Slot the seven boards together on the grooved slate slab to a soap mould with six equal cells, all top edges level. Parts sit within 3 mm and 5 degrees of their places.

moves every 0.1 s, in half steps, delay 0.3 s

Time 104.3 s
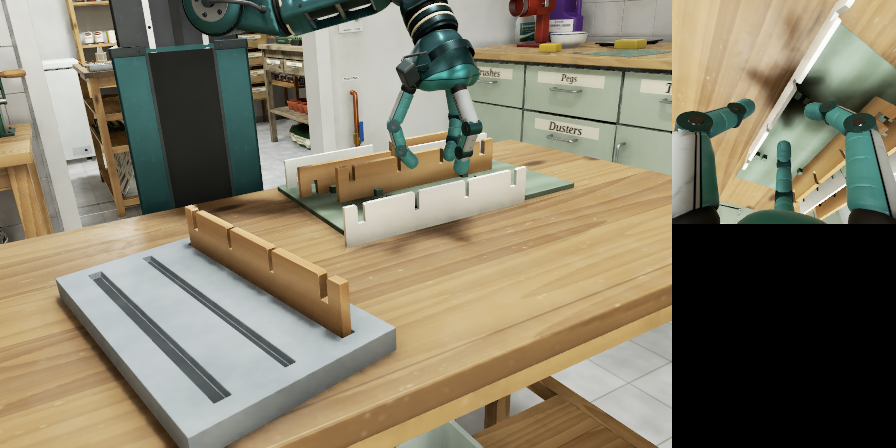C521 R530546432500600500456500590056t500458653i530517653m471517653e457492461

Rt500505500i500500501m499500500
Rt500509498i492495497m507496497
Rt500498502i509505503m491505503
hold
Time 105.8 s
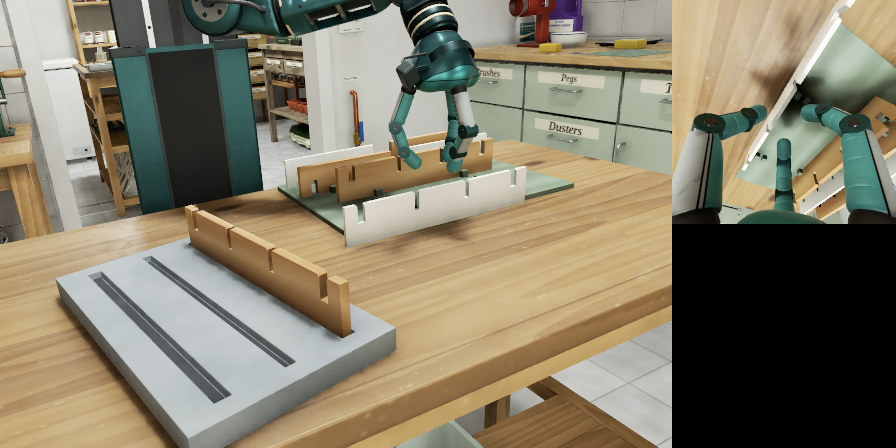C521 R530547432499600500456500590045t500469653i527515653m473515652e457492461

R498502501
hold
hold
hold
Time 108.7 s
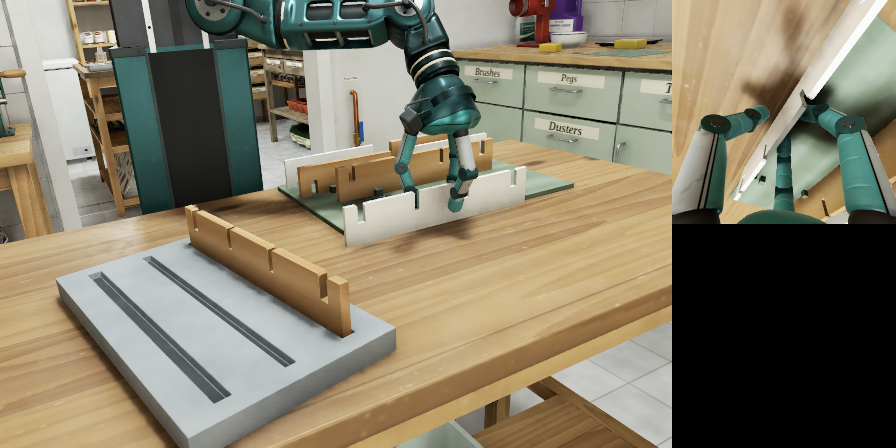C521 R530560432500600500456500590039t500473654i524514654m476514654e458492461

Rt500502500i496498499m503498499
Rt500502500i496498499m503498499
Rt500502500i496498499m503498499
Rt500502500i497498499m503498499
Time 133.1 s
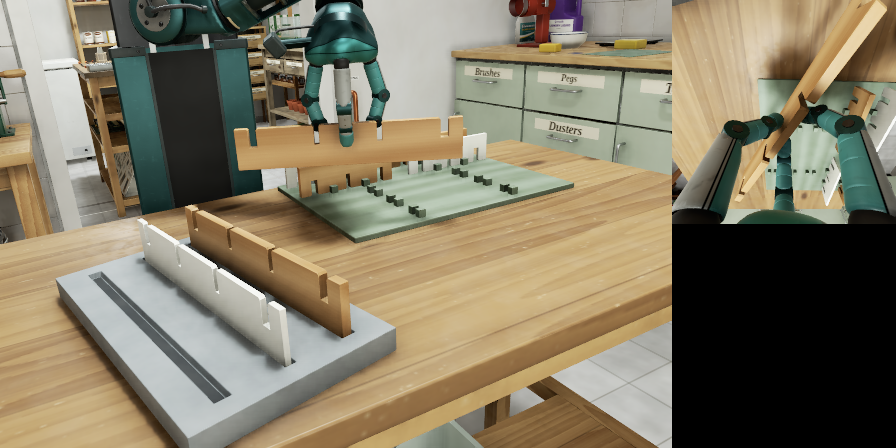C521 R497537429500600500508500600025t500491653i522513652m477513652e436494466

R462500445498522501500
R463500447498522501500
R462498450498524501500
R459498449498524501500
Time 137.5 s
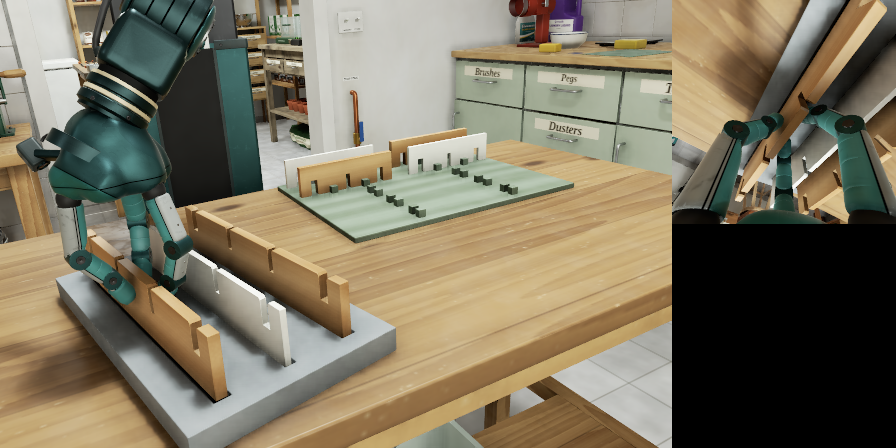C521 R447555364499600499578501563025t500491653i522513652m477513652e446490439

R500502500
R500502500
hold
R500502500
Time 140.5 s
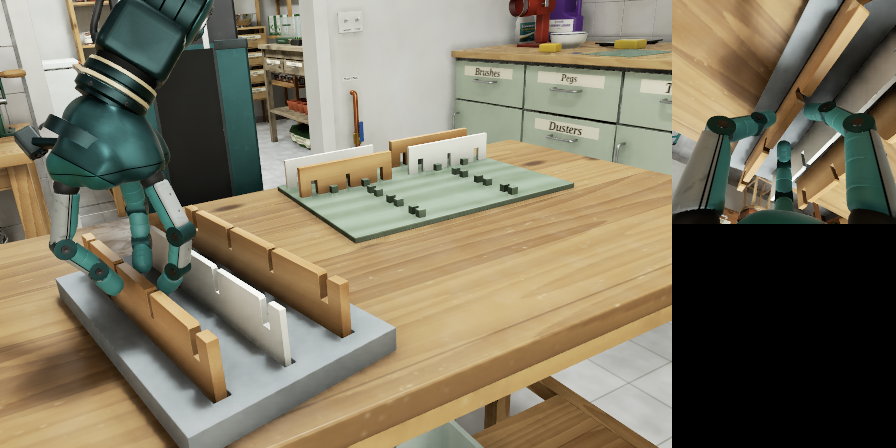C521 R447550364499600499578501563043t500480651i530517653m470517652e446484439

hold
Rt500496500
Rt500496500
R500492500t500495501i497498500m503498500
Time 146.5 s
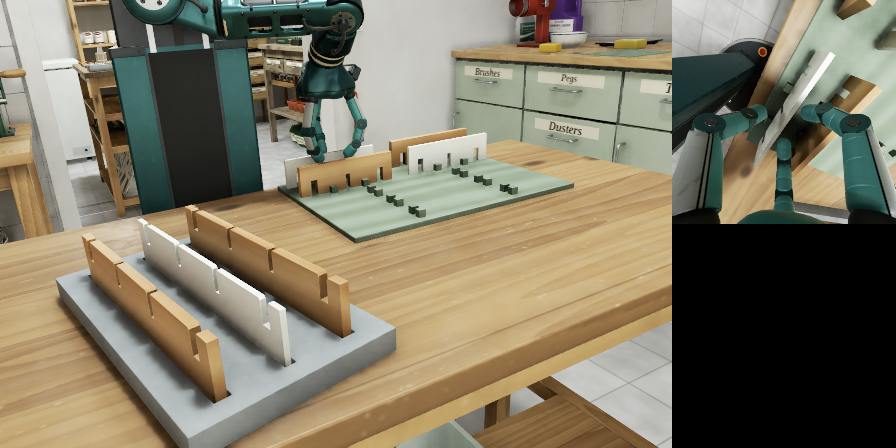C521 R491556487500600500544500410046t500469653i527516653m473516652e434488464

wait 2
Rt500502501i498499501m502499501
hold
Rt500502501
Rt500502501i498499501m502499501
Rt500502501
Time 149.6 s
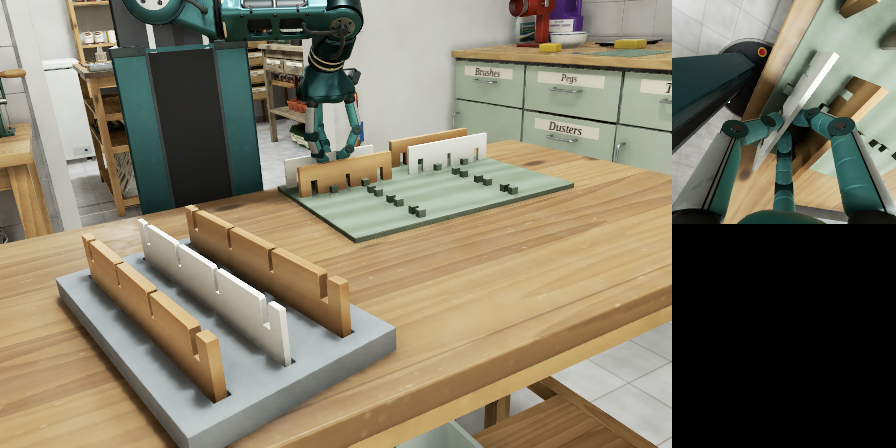C521 R491556487500600500544500410014t500490653i516509653m484509653e434488464

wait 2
R500496500
R500494500
R500490500
R501486502
R500482500
R500478500
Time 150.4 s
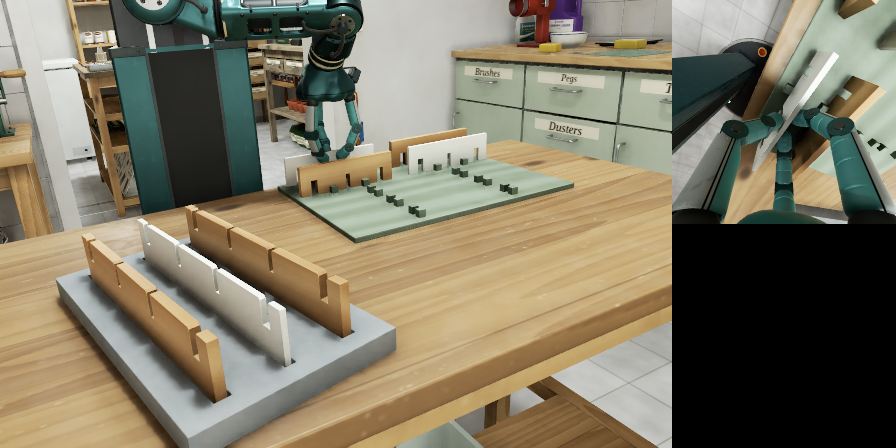C521 R491555487500600500544500410014t500490653i516509653m485509653e434487464

R500474500
R501472502
R503474501
R503478501
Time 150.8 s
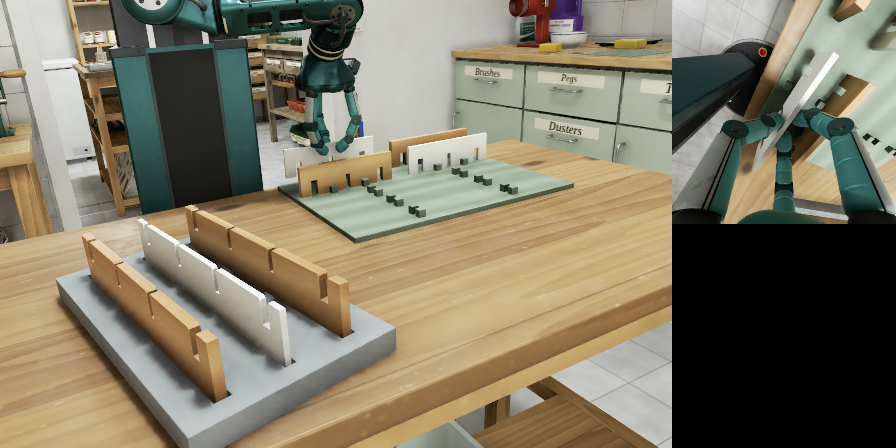C521 R491551487500600500544500410014t500490653i516509653m485509653e434487464

R504486500
hold
hold
hold
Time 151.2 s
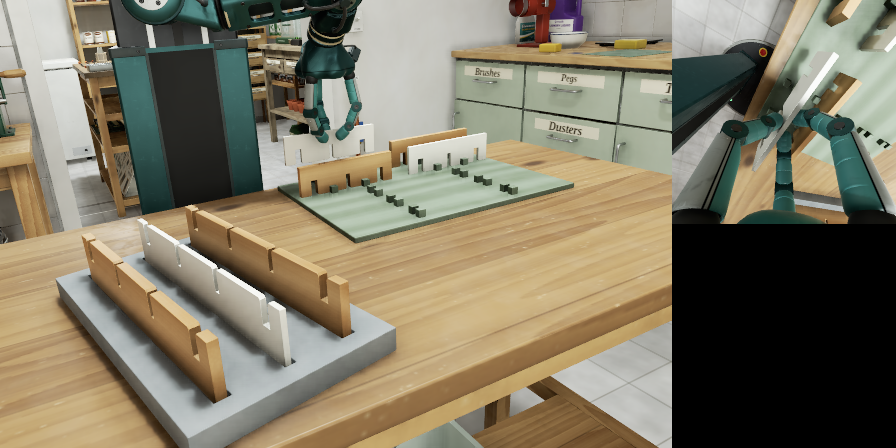C521 R492546487500600500544500410014t500490653i516509653m485509653e434487464

R497486499
R495474496500504500500
R493468479500514500500
R493470461500526500500
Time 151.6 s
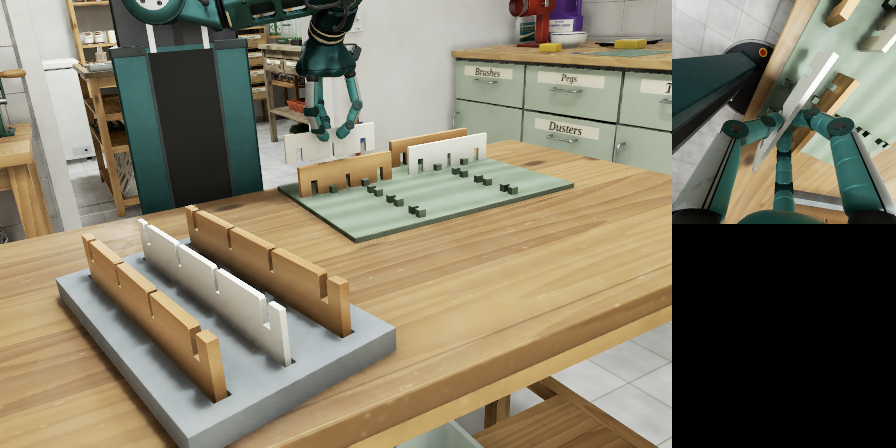C521 R492545487500600500544500410014t500490653i516509653m485509653e434487464

R491476453500534500500
R490484451498536501500
R492490450498538501500
R492492450500538500500
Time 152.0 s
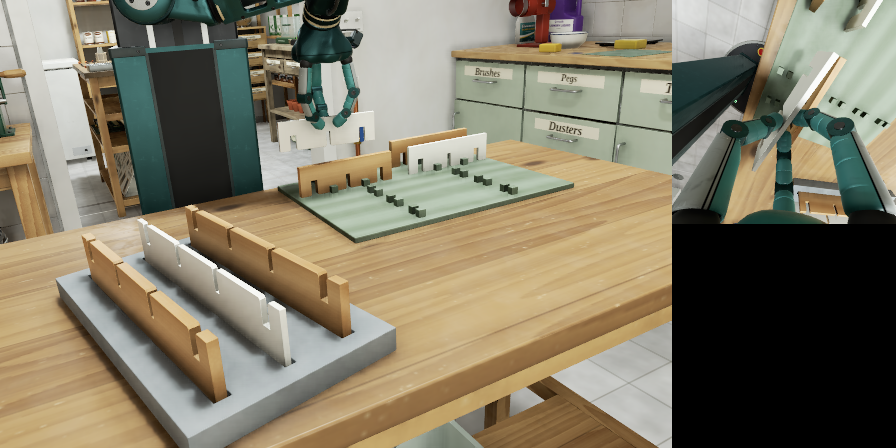C521 R490539480500600501529501404014t500490653i516509653m485509653e430487465

R490494451500536500500
R487494450497536499500
R489494449497538499500
R488496452498538501500
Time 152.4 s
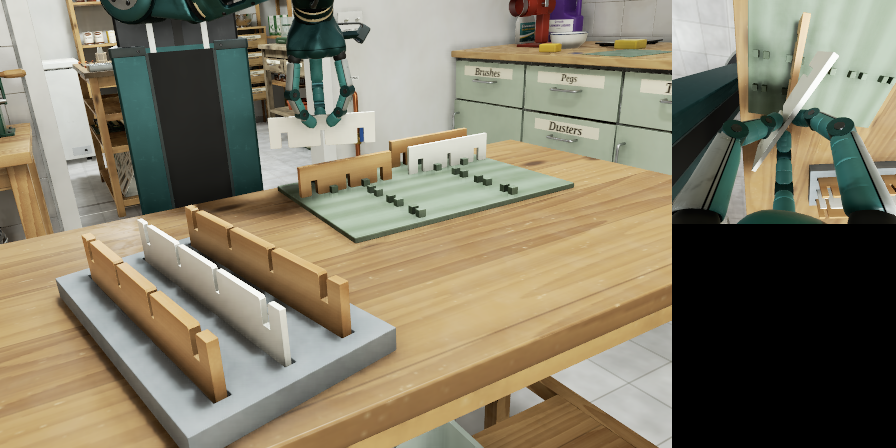C521 R488537469500600501501501400014t500490653i516509653m485509653e425486469

R491496453498536501500
R491494453498536501500
R487496450498536501500
R486498448498538501500
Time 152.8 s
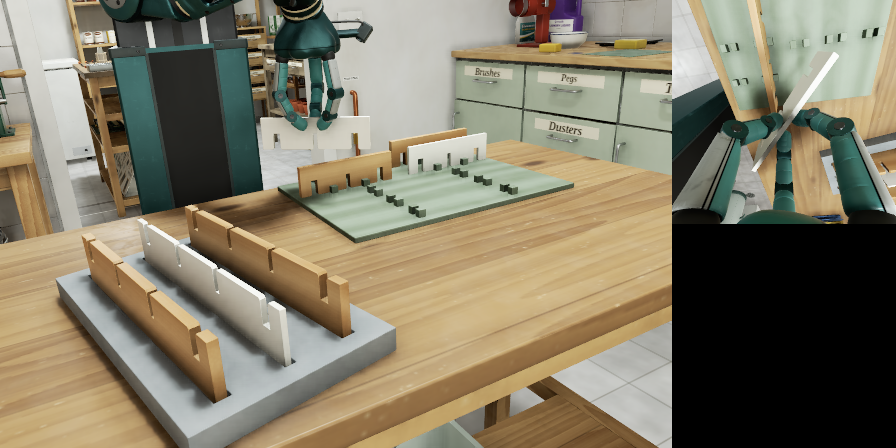C521 R486536459500600501474501403014t500490653i516509653m485509653e424486473

R487498450497538499500
R490498451497536499500
R490498451498536501500
R492498450498538501500
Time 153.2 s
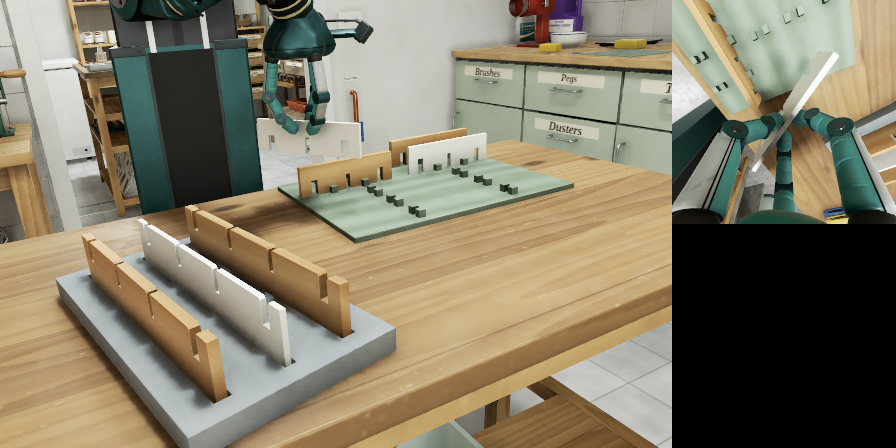C521 R483535448500600500449500414014t500490653i516509653m485509653e426486477

R492496450498538501500
R489496449498536501500
R486496448498536501500
R487498450500536500500
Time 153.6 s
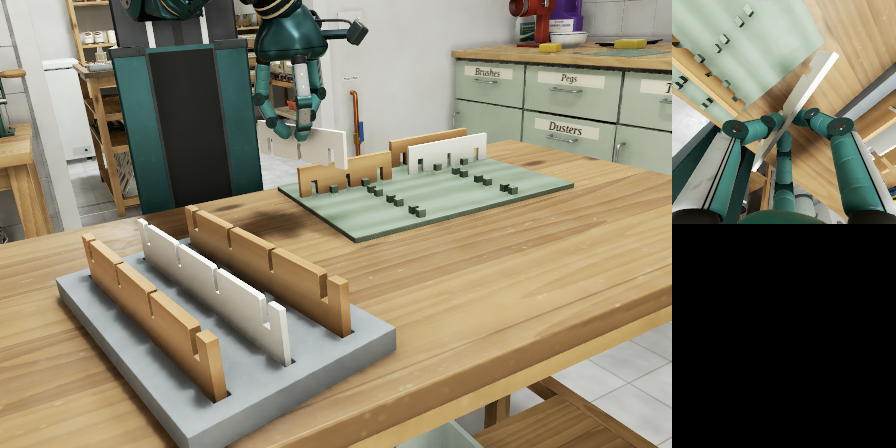C521 R481535438500600500427500431014t500490653i516509653m485509653e429486478

R489498449500538500500
R491496448498538501500
R491498448498536501500
R491500448498536501500
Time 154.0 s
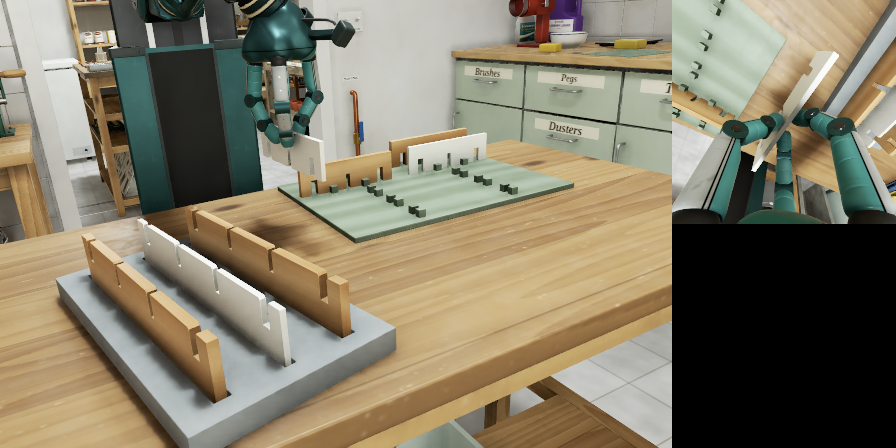C521 R479535427500600500411500454014t500490653i516509653m485509653e433487476

R490500447498538501500
R490500447498538501500
R490500447498536501500
R487500446498536501500
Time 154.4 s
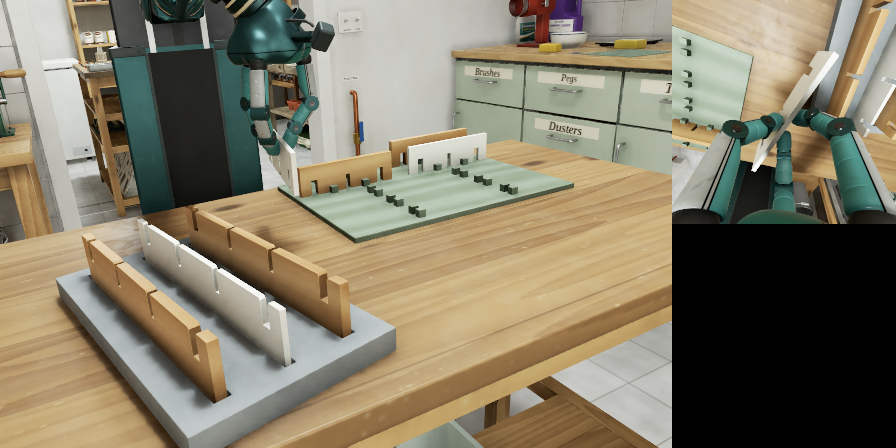C521 R477534416499600500402499479014t500490653i516509653m485509653e436487473

R488498443497536499500
R488498443498538501500
R487500441498538501500
R485502442500536500500
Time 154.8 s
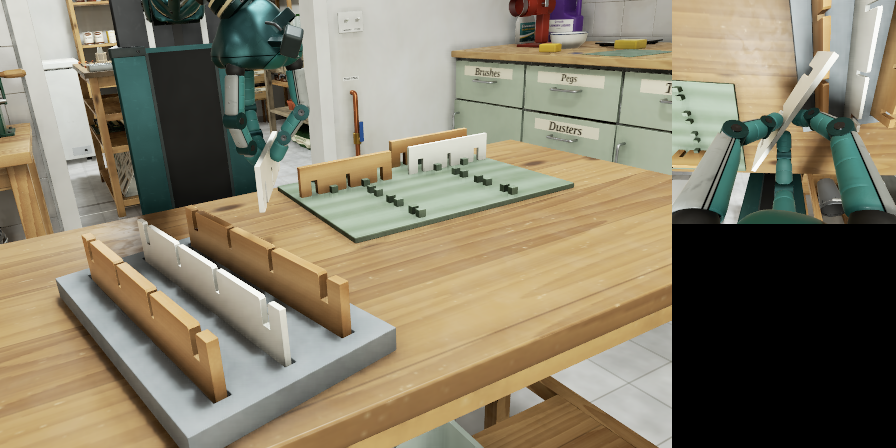C521 R474534404499600499400499507014t500490653i516509653m485509653e438488468

R485500442500536500500
R485500442498538501500
R487502441498536501500
R489502440498536501500
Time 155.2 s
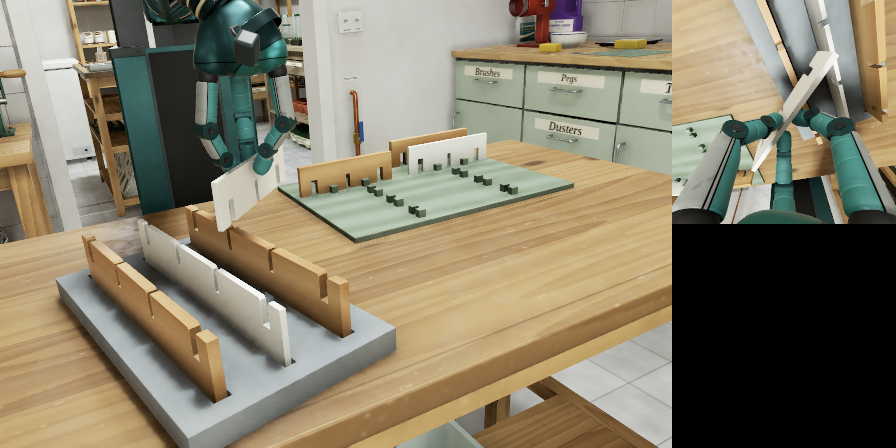C521 R471534391499600500406499534014t500490653i516509653m485509653e440488461

R489500440498536501500
R490500442498534501500
R490502447498532501500
R492504455498528501500
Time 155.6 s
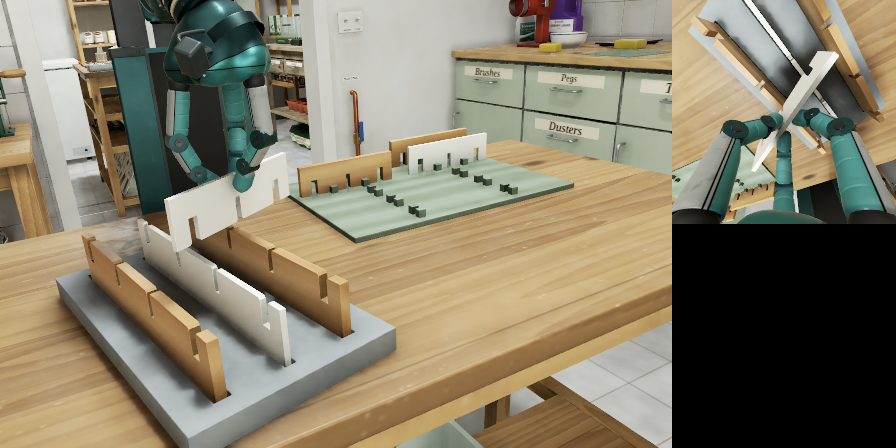C521 R469535379498600500418499558014t500490653i516509653m485509653e442487453

R492508464498522501500
R494510472500516500500
R497510481500512500500
R499510489
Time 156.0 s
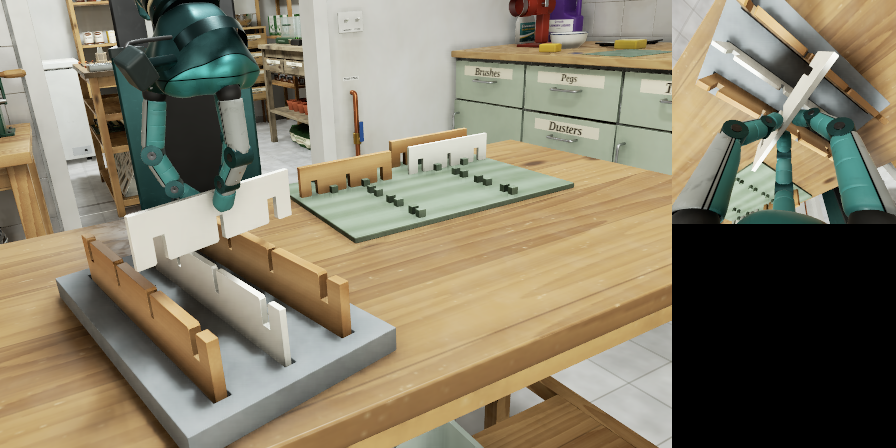C521 R467536369498600500432498573014t500490653i516509653m485509653e443485446

R500508496498502501500
hold
hold
R500498500
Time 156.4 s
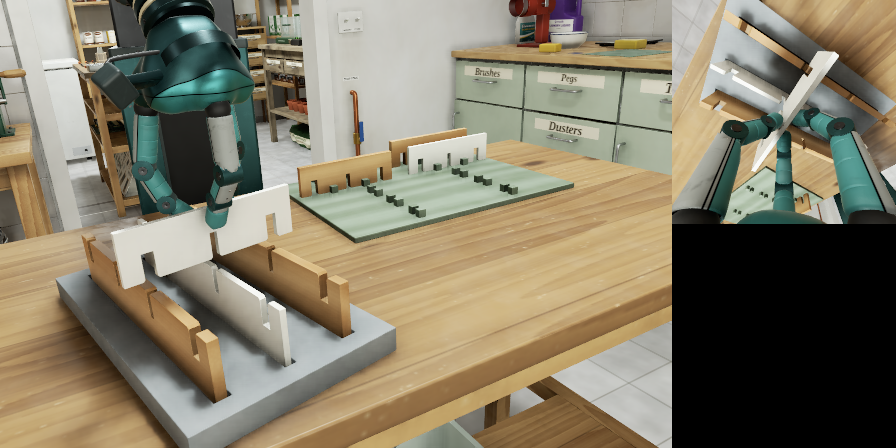C521 R466538366498600500436498577014t500490653i516509653m485509653e443485444

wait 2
R501500497499502498500
R501504497
R501508497499500498500
R502510499499500498500
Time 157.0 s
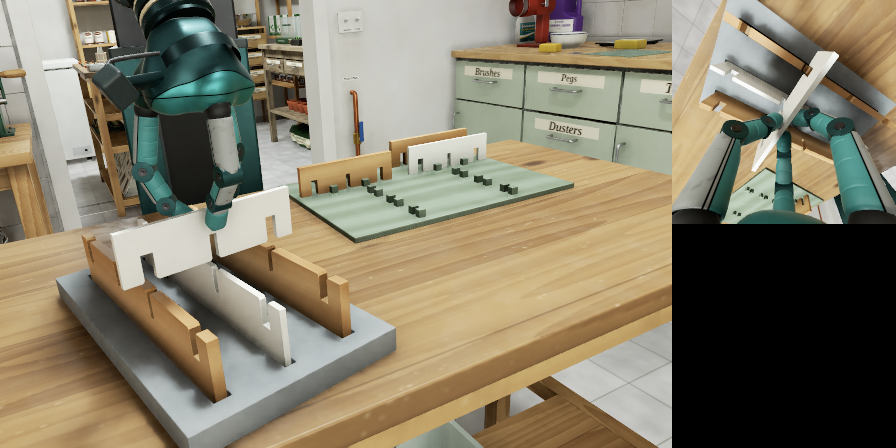C521 R466538366498600500436499577014t500490653i516509653m485509653e443485444

R500510500
R500512500
R500512500
R500512500
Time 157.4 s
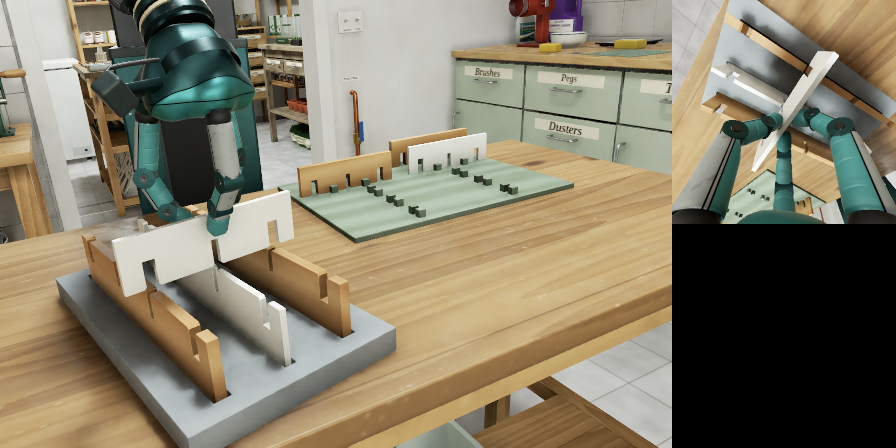C521 R467540365499600499437500577014t500490653i516509653m485509653e443485444

R498512501
R500512500
R500510500
R502508499
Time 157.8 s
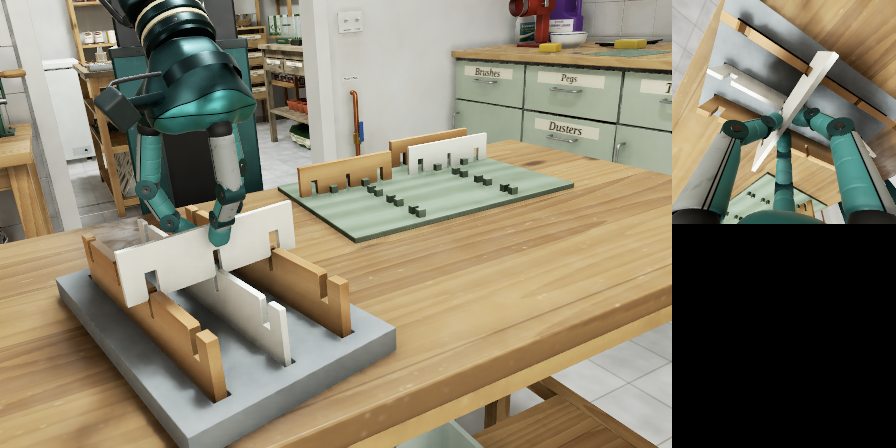C521 R467543365499600499437500577014t500490653i516509653m485509653e443485444

R500508500
hold
hold
hold
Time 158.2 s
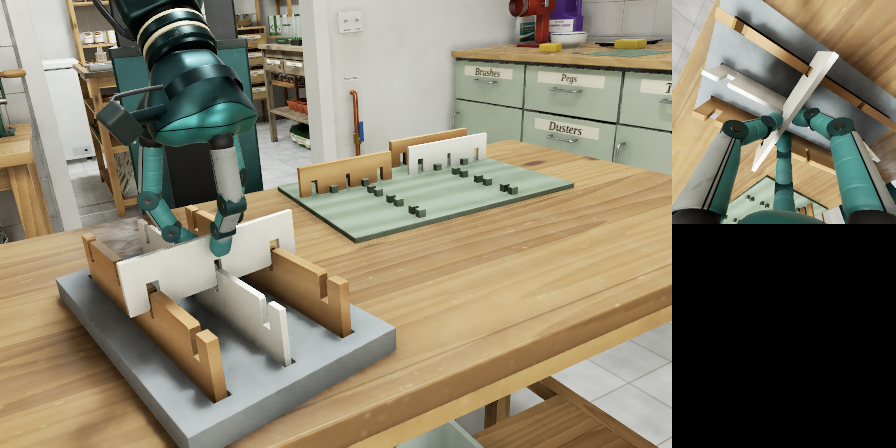C521 R467545365499600499437500577014t500490653i516509653m485509653e443485444

R500500500
R500502500
R500504500
R501504502
R501504502
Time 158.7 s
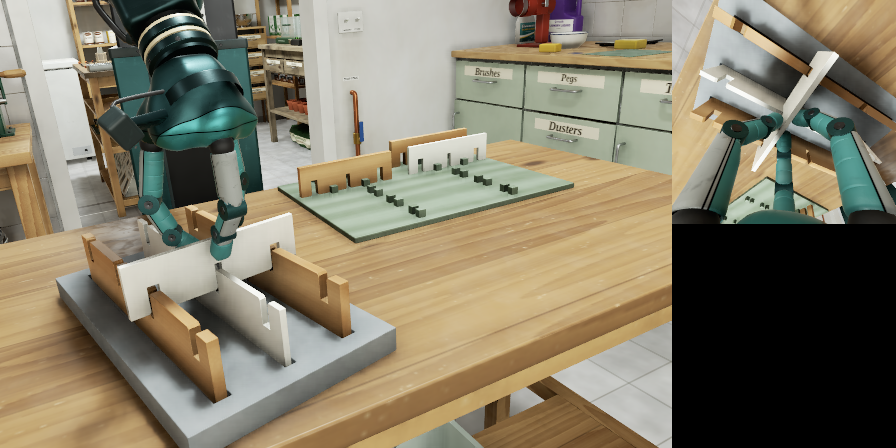C521 R467545365499600499437500577014t500490653i516509653m485509653e443485444

R500506500
R500506500
R500504500
R500504500
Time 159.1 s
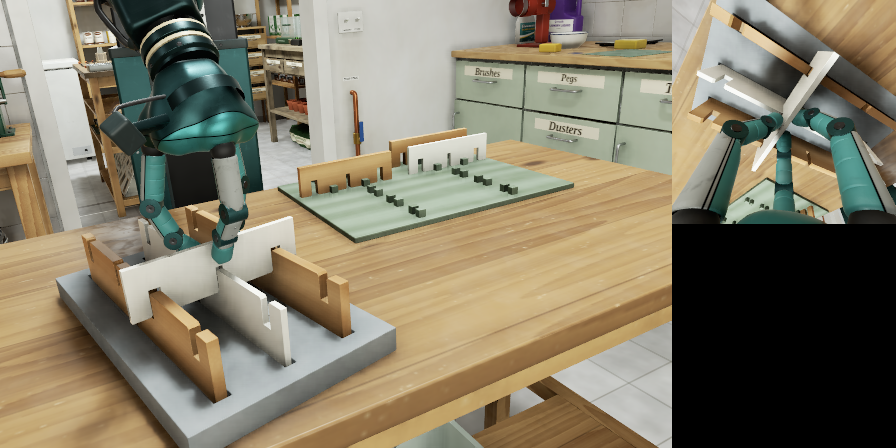C521 R467547366499600499437500577014t500490653i516509653m485509653e443485444

R500504500
hold
R500502500
hold
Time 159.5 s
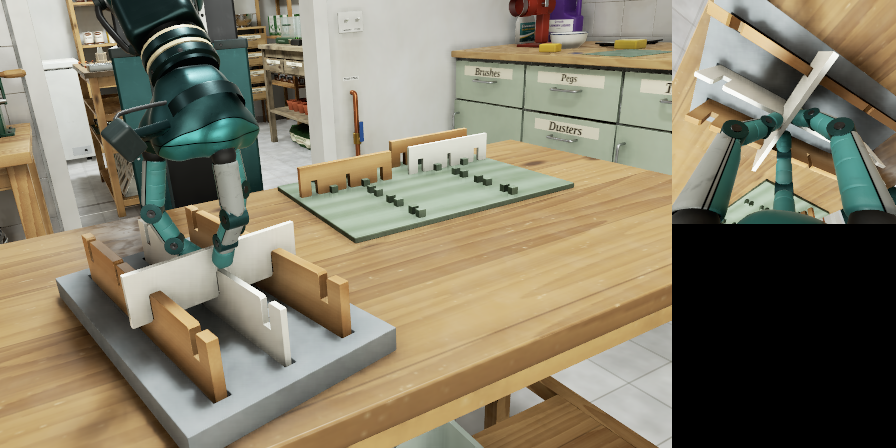C521 R467548365499600499437500577014t500490653i516509653m485509653e443485444

hold
Rt500498500i502501500m498501500
hold
Rt500498500
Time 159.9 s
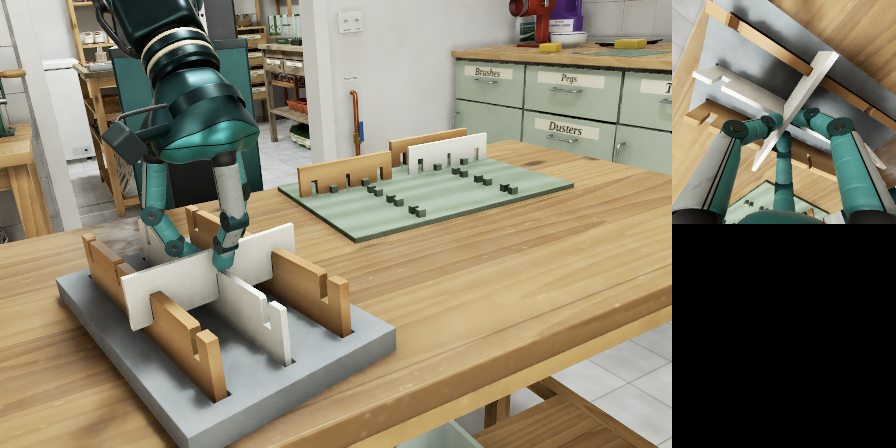C521 R467548365499600499437500577014t500490653i516509653m485509653e443485444

Rt500498500i502501500m498501500
hold
Rt500498500i502501500m498501500
Rt500498500
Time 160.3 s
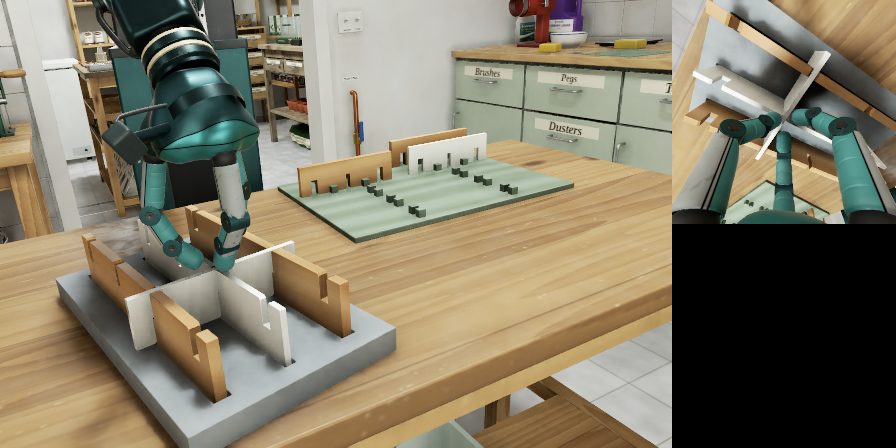C521 R467548365499600499437500577019t500487653i518510653m483510653e443485444

Ri502501500m498501500
Rt500498500
Ri502501500m498501500
Rt500498500
Ri502501500m498501500
R500498500500498500500t500495499i498499500m502499500
R502488504500496500500t500490499i503501500m497502500
R506476506500492500500t500487499i506503500m494504500
R513474516502486499500t500491500
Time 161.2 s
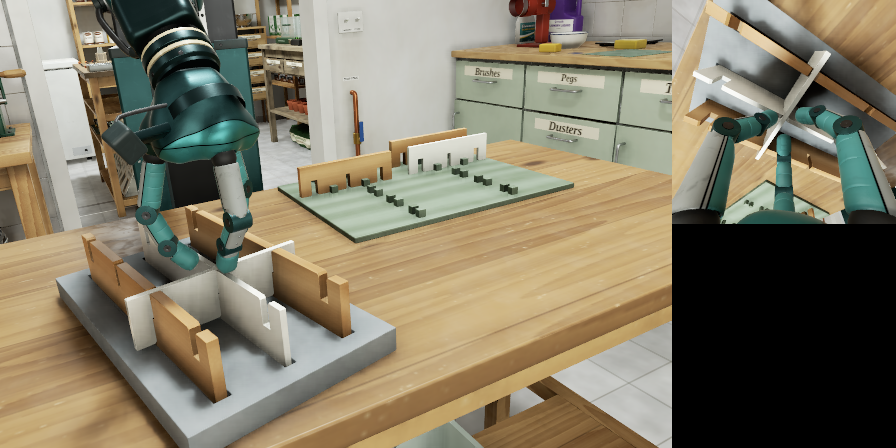C521 R467548365499600499437500577028t500482653i521512653m479512653e443485444

R519476524502478499500
R526482536502470499500
R528488544502466499500
R530492548500464500500
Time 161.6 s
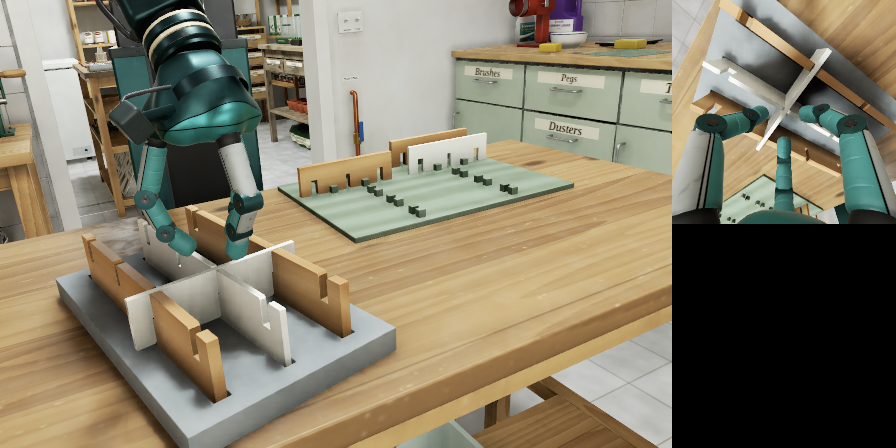C521 R469543368500600499431500572044t500469652i526515653m474515653e443485446

R532494547500464500500
R532496547502462499500
R532498547503462501500
R533500546502464499500
